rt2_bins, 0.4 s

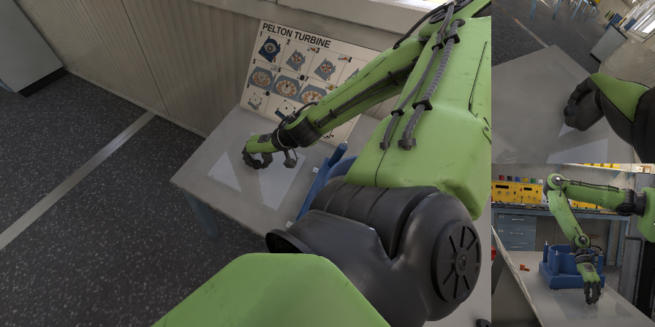R 374 -292 27, 0 0 -100, 87 49 0, 24, tips 14 27 124, 24 65 125, 6 66 125, -10 43 56. Base. Head -37 57. Camera 105 -42 597, 43 -33 -84, -61 -80 0

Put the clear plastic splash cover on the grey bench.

0 128 128 128 128 128 128 177 126 107 134 130 140 131 128 140 132 128 128 128 128 128 128 128 128
